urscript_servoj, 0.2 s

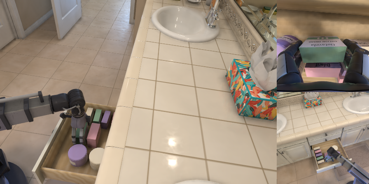R joints -75 60 60 0 -90 -66, 210 577 53, 0 0 -100, -77 64 0, 111, tips 18 -63 147, 18 63 146, -18 63 147, -18 -63 147. Torso joints 409. Camera 822 367 930, -54 51 -67, 61 78 10
servoj([-1.3003, 0.060, 0.060, 0.0003, -1.5720, -1.1444])
rq_move(32)
set_thumb([0.018, -0.063, 0.147])
set_index([0.018, 0.063, 0.146])
set_middle([-0.018, 0.063, 0.147])
set_ring([-0.018, -0.063, 0.147])
set_torso([0.409])

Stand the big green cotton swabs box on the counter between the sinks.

rq_move(31)
set_index([0.018, 0.064, 0.147])
